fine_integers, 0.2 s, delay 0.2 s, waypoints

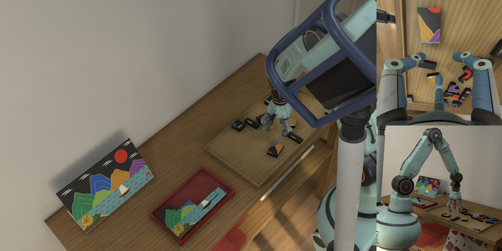R 368 -114 67, 0 1 -100, 96 -28 0, 62, tips 0 -39 147, 33 20 147, -34 19 147. Base. Camera -226 748 1221, 56 -40 -73, -69 -71 -13
36831,-11410,6745,-25059,-18813,-130,6187,0,-3907,14683,3341,1971,14681,-3379,1937,14684,0,0,0

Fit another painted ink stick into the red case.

37991,-20555,6098,-23006,-21329,-10,6202,0,-3915,14681,3346,1983,14675,-3419,1912,14677,6,14,4
